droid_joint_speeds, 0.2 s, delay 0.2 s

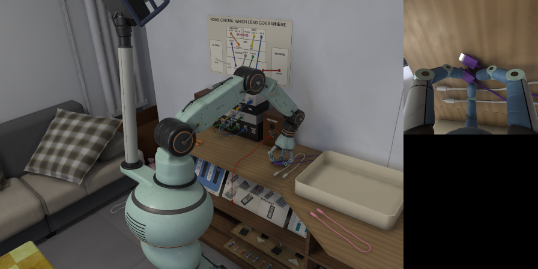R joints 12 57 73 9 56 21, 528 -95 16, -19 15 -97, 75 -62 -24, 26, tips 0 -23 135, 16 10 132, -16 12 134. Torso joints 277. Base. Camera -715 -866 923, 61 65 -45, 70 -71 -7

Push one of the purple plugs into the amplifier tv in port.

[0.01, -0.06, -0.02, -0.01, 0.08, 0.01, 0.92, 0.000, 0.000, 0.000, 0.000, 0.000, 0.000, 0.000, 0.000, 0.000, 0.000, 0.000, 0.000, 0.00]
